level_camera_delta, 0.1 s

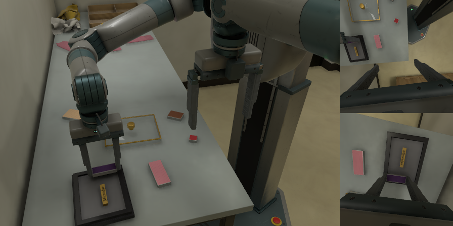R -186 614 598, 0 100 0, -95 0 -30, 69. L 119 404 556, 0 100 0, 95 0 31, 128. Base. Camera 1465, 0 58 82, 100 0 0

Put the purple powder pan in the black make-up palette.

R499505500500500500495 L500500500500500500500 B500500500
